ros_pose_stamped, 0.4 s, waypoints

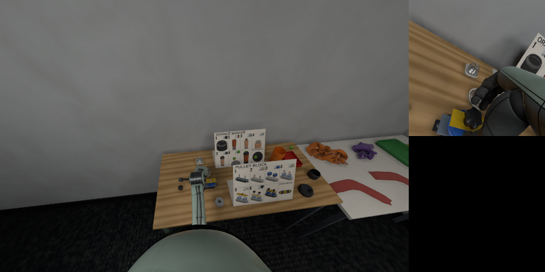R 590 -8 112, -1 0 -100, 97 -23 -1, 51, tips 19 21 149, 31 91 150, 8 91 150, -13 49 80. Base. Head -5 43. Camera 112 -6 976, 72 -6 -69, -8 -100 0
pose: {position: {x: 0.5901, y: -0.0078, z: 0.1117}, orientation: {x: -0.785, y: -0.619, z: 0.002, w: 0.002}}
gripper: {position: 0.0506}
thumb: {thumb_x: 0.0192, thumb_y: 0.0211, thumb_z: 0.1487}
index: {index_x: 0.0309, index_y: 0.0908, index_z: 0.1502}
middle: {middle_x: 0.0083, middle_y: 0.0908, middle_z: 0.1496}
ring: {ring_x: -0.0133, ring_y: 0.0486, ring_z: 0.0796}
base: {forward: 0.0000, left: 0.0000, turn_left: 0.000}
head: {pan: -0.080, tilt: 0.758}

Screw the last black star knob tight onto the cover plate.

pose: {position: {x: 0.5895, y: 0.0067, z: 0.1559}, orientation: {x: -0.761, y: -0.649, z: 0.000, w: 0.001}}
gripper: {position: 0.0504}
thumb: {thumb_x: 0.0189, thumb_y: 0.0207, thumb_z: 0.1484}
index: {index_x: 0.0310, index_y: 0.0907, index_z: 0.1502}
middle: {middle_x: 0.0085, middle_y: 0.0911, middle_z: 0.1497}
ring: {ring_x: -0.0133, ring_y: 0.0489, ring_z: 0.0791}
